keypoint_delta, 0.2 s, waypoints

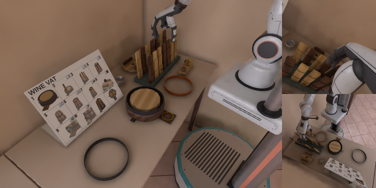R 135 506 1032, 6 100 -4, -79 7 60, 90, tips 22 9 177, 34 122 178, 9 120 178, -14 57 94, -30 56 85. Camera 1533, 0 68 73, 100 0 0

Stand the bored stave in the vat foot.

R479508498489500513516499483t500510500i500489500m500488500r500500500l500500500
